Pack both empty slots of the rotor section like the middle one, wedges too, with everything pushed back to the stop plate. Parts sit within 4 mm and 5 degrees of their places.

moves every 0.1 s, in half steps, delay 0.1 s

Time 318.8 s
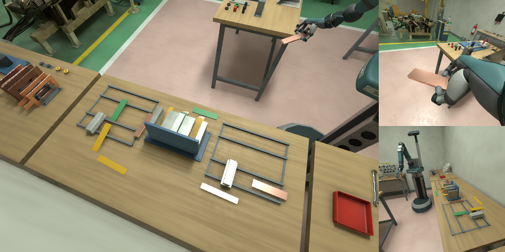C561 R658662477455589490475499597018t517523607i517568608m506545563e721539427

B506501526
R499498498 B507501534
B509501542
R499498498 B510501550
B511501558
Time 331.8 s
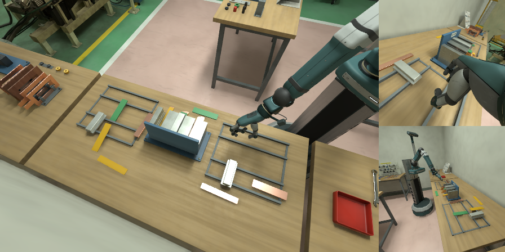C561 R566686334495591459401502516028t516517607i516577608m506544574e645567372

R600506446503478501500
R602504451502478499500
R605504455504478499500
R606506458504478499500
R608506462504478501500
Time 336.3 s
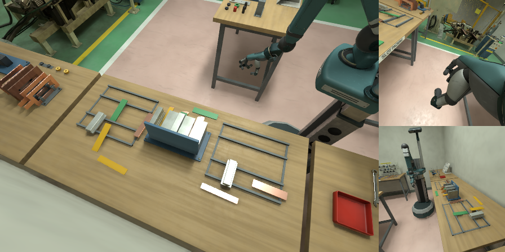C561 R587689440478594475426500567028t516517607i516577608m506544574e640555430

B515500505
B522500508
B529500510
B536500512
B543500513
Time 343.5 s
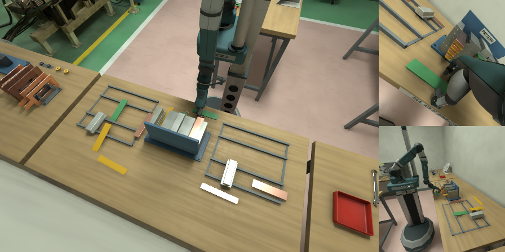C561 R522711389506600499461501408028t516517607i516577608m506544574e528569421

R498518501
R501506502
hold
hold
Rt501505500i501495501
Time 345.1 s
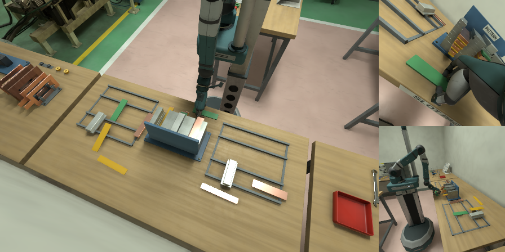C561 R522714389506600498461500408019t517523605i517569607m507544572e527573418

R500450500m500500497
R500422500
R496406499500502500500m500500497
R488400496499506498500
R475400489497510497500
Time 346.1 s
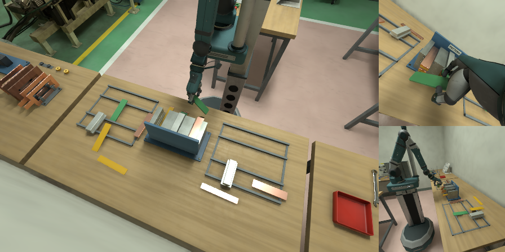C561 R511676384509599491447498415018t517524607i517569608m507544564e533545448

R407452480487532494500
R402464484487532494500
R399478489487534494500
R397488494487534494500
R402496497486530496500
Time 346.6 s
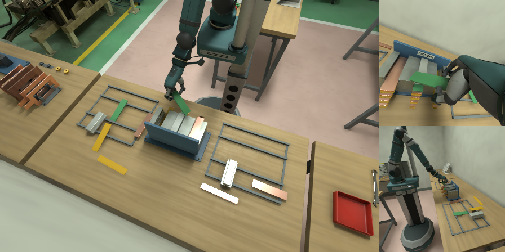C561 R488664378511597478425494434018t517524607i517569608m507545562e528543453

R418500500489524497500
R444500504493516498500
R472500505496508499500
hold
hold
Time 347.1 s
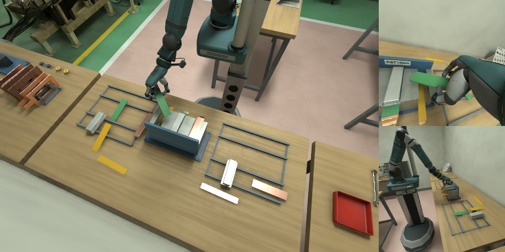C561 R471664377510594469414492450018t517524607i517569608m507545562e522546451

hold
hold
R501500502500500500500
B497500499
R500500500 B490500497
B483500495
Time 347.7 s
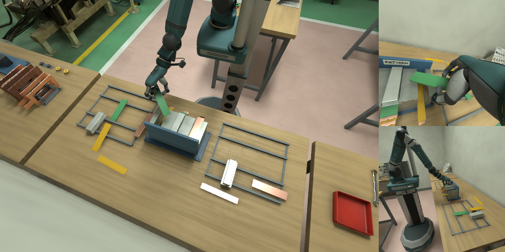C561 R471664378509594468414492450018t517524607i517569608m507545562e522546451

B475500493
B468500490
B462500488
B456501486
B450501485
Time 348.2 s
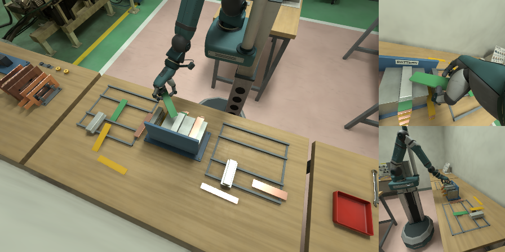C561 R481664375509594468412492452018t517524607i517569608m507545562e534546448

B444501484
B439501484
B434501481
B431501480
B428501479
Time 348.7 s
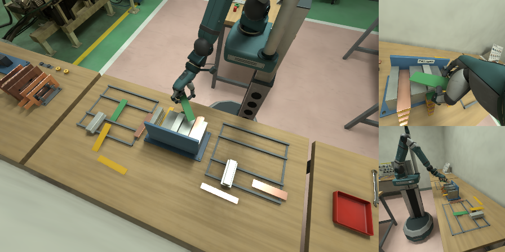C561 R502664370507594468410492458018t517524607i517569608m507545562e559546439

B426502479
B424502478
B423502479
R499500503 B423501479
B423501479
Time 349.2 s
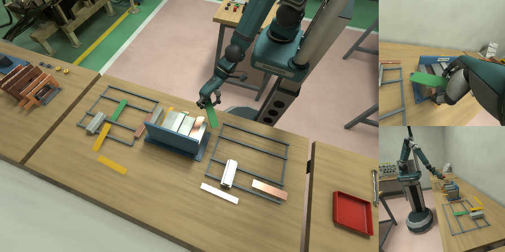C561 R529664361504594467407492465018t517524607i517569608m507545562e591546426

B425502478
B427502478
B430501480
B433501483
R499498498 B437501482
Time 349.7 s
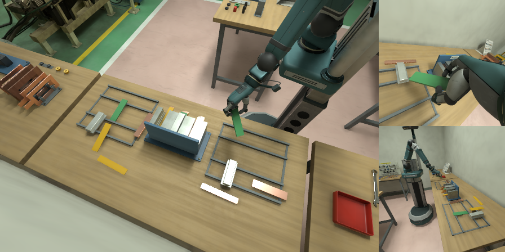C561 R556664350501594467404492472018t517524607i517569608m507545562e622546410

B441501482
R500500500 B447501485
B453501486
B459501489
B465501491
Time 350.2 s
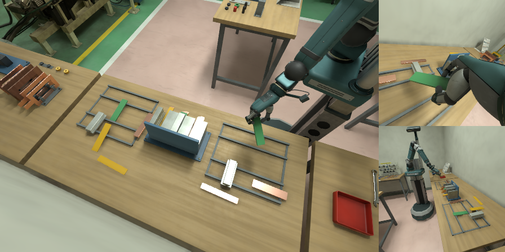C561 R575664340499594467403492478018t517524607i517569608m507545562e645546396

B472500493
B480500495
B487500496
hold
hold
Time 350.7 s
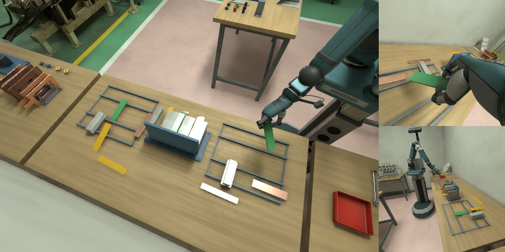C561 R584664335499594467402492480018t517524607i517569608m507545562e655546389

hold
hold
hold
R476504504497506499500
R448508509494512500500
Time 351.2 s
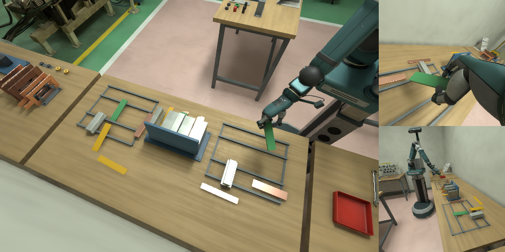C561 R584664335499594467402492480018t517524607i517569608m507545562e655546389

R421514516491518499500
R408516522489522499500
R399516527487526500500
R397516532485526501500
R397516538487526500500
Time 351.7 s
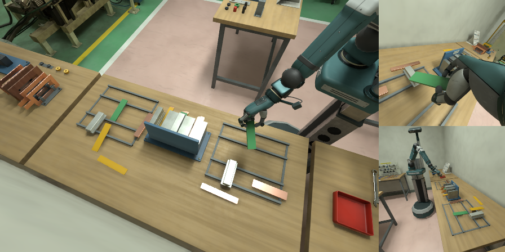C561 R565667339494592460400492497018t517524607i517569608m507545562e645553388

R400516542488524502500
R401514545488524502500
R403514549488524502500t501504498
R402516554488524502500
R407516556489522504500
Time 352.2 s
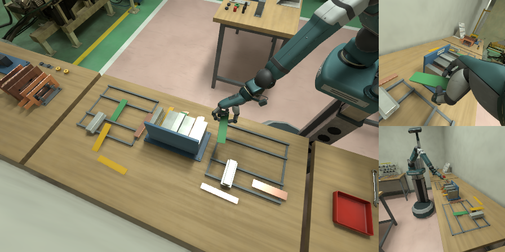C561 R539671348485587453402493519018t517524607i517569608m507545562e632564391

R413516556489520504500
R425516552491518503500
R447518538492514503500
R470516525496508501500
R488510515498504501500
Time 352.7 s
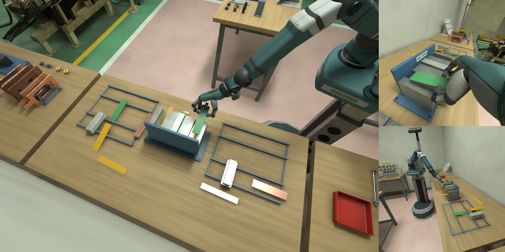C561 R519676360475582449407494536018t518524607i517569608m507545562e622576395

R496504508
R499502503
hold
hold
hold
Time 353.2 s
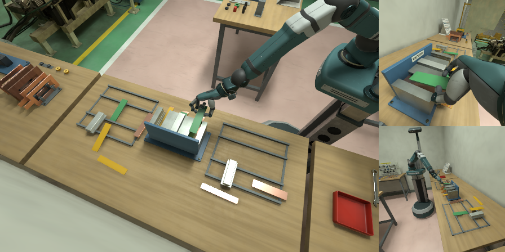C561 R517677361474582449407494537018t518524607i517569608m507545562e621578396

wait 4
R503506501499500504500
R503512501500500506500
R503514501499500504500
R502510499499500503500
R502506499500500500500
R502504499504498499500
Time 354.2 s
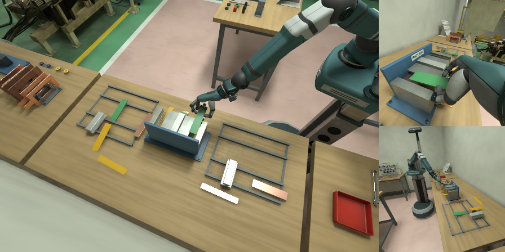C561 R517680361472581448408492537018t518524607i517569608m507545562e620579395

R500504500504496499500
R502504499504496499500
R502504499506496498500
R500504500506496498500
R500506500
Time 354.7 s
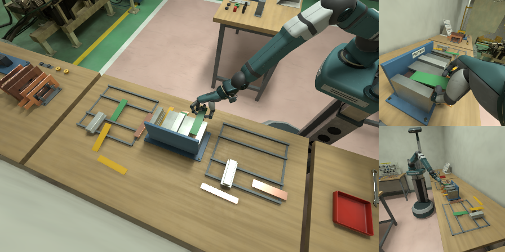C561 R518681361474583450406491534018t518524607i517569608m507545562e620580395

R500510500
R502514499498502501500
R502516499
R502516499496502501500
R500514500
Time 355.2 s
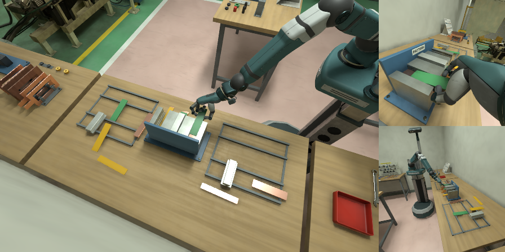C561 R518684361475583451406492534018t518524606i517569608m507545562e619582395

R500516500497502499500t498503498
R500516500500502494500
R501516502501502489500
R499514503502502487500
hold
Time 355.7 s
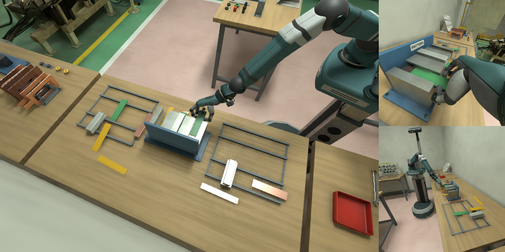C561 R517688361477583450407496536018t518524606i517569608m507545562e618585395

R498502501501500496500
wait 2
Rt499502499i500495499
Rt500501500i500498500
Rt500499500i500501500
Rt500497500i500504500
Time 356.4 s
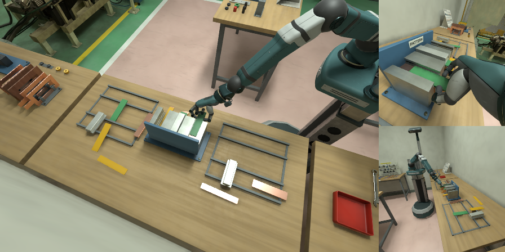C561 R517689362480585451407499536018t517524606i517569608m507545562e617585395

Rt499494500i500506499
Rt498490503i498510503m500499505
Rm500499506
Rm500501507
Rm500500506
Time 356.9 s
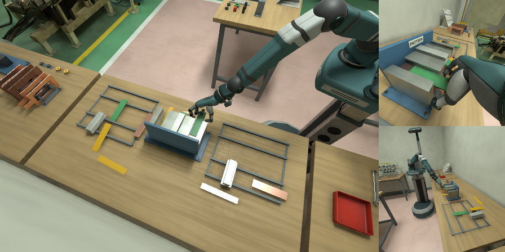C561 R517689362480585451407499536033t515514609i515580611m507544567e617585395

Rm500500505
Rm500499504
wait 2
R503498501
R504498505
R511500528500504500500
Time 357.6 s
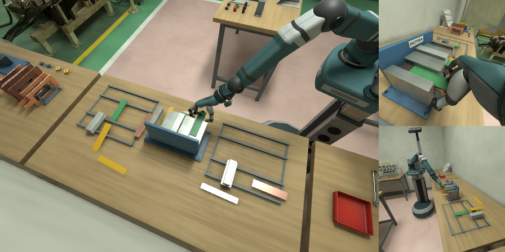C561 R517689362480585451407500536034t515513609i515580611m507543574e617585395

R524500553500508500500
R543500566500508500500
R557500557500506500500
R552502517500500500500
R535504478500496500500
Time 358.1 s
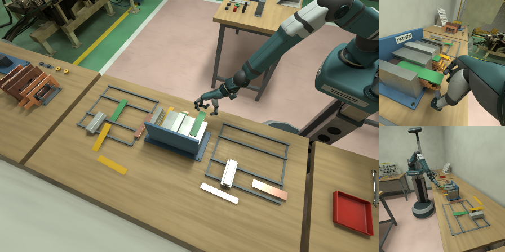C561 R526689373477585452409499541034t515513609i515580611m507543574e620579399

R509504457499492498500
R492500456499492498500
R487496462500494500500
R489494474500496500500
R494494481
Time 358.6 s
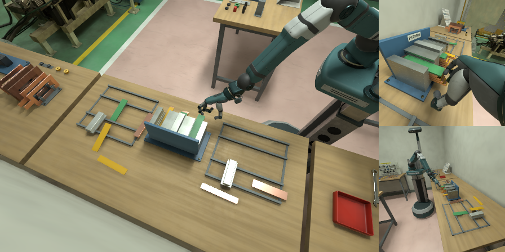C561 R528690365480585451407499537034t515513609i515580611m507543574e620578396

R495494485500498500500
R497498491
R496498495
R499500496
hold
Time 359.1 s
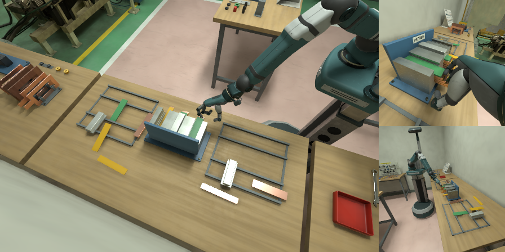C561 R527689362481585451406500535034t515513609i515580611m507543574e620579395

Ri500500499
hold
R500498500
R505494509i500499500
R509490520503500501500
R509482520
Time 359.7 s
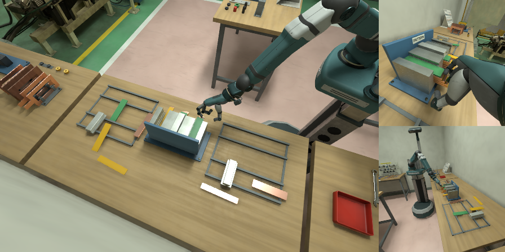C561 R527688363481585451407499536034t515513609i515580610m507543574e621579395

R506478513
R503484503
hold
hold
hold
R500500500500500500500
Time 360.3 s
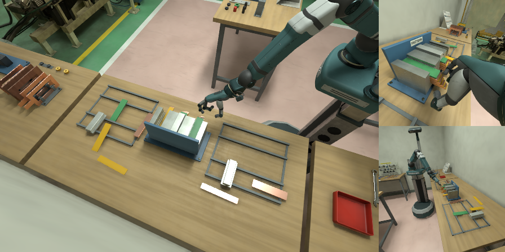C561 R528685365480585452407499536034t515513609i515580610m507543574e622575396

Ri500501501
Rt501498503i500503505
Rt502492510i499511512
Rt499484514i499519513
Rt499479510i500518508
Rt500484504i501513501
Rt501490500
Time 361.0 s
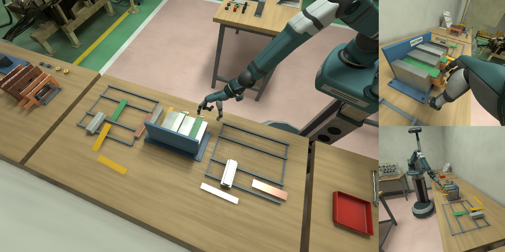C561 R528685365480585452407499536059t515498623i514600624m507543574e622575396

Rt500496500i501503500
hold
hold
hold
hold
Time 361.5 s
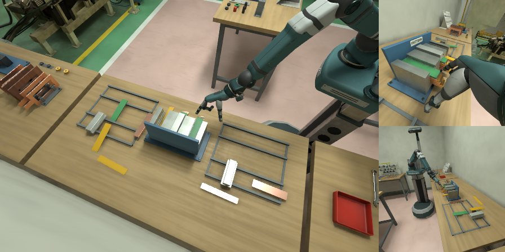C561 R528685365480585452407499536072t515488623i516606624m507543574e622575396

R491484499498502501500t500507502i500494502
R480468496496504501500t500513502i500488502
R466456492493506504500t500513501i500487501
R454456488489508506500t500510500i499488500
R454462488489508506500i499490500
R461472490491506505500i500488500
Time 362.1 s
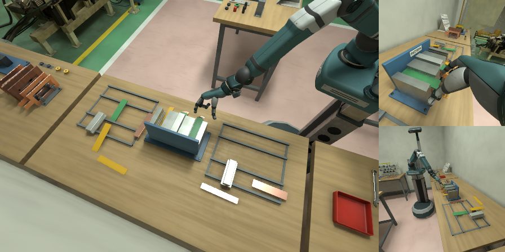C561 R522677363476582448408498539051t515501626i515591625m507543574e623574397

R477484495t500501498i500489500
Rt500507499i500496500
Rt500510500i500496500
Rt500511500
Rt500503500i501492499
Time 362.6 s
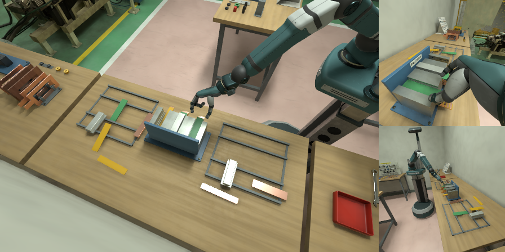C561 R516673362473580446409498542037t515510624i515579626m507543574e622576396

Rt500503500i500499500
Rt500503499i500496499 B496500504
Rt500503500i500503500 B485500514
B469499528
R506496494 B454498540
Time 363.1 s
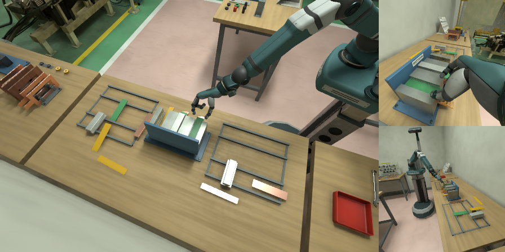C561 R518674358474580445409498540027t515517624i515574625m507543574e624576394

R506496494 B445498547
B444498548
B447498546
B457498539
B471499526
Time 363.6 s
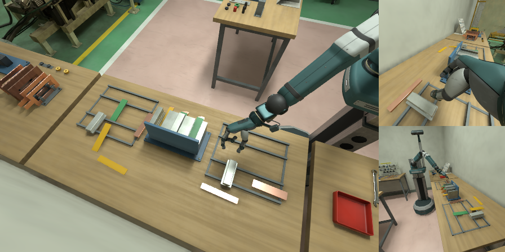C561 R550673314483580442403498525028t515517625i515577625m507543574e648576366

B486500509
R494504506 B486500491
R495502504 B475500477
R504498499 B461501467
R509492497 B458501464
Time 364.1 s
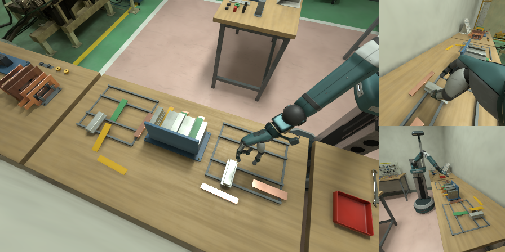C561 R561674306485580442403498524028t515517625i515577625m507543574e659576360

R501498504 B466501471
B483500485
R496504499
hold
hold
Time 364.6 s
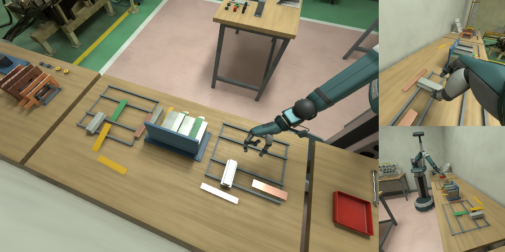C561 R568673314479580443405498531028t515517625i515577625m507543574e669576360

hold
hold
hold
hold
hold
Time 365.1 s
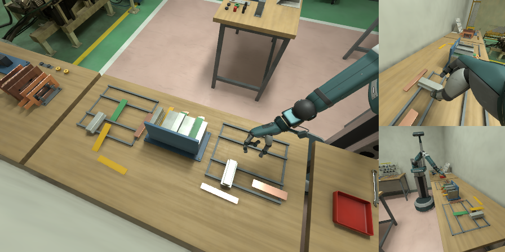C561 R568673313480580443405498531028t515517625i515577625m507543574e669576360

R485516494496502501500
R469534489492504503500
R454552482489506504500
R444560477487508504500
R444562478485508507500
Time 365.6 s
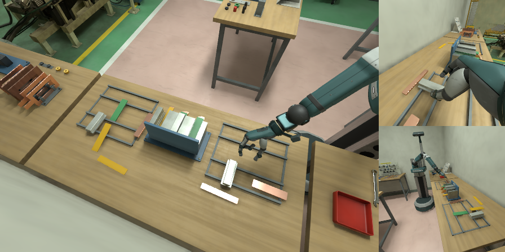C561 R563679311477577440406498534028t515517625i515577625m507543574e665584358

R450556483487508506500
R465540489491506505500
R477522493492504503500
R489508497
R494504500
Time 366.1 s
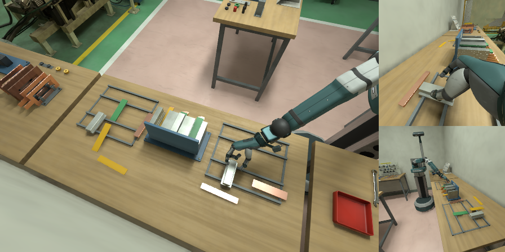C561 R552691306472570435408498539028t515517625i515577625m507543574e660603356

hold
hold
R501500502
hold
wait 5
R498518501
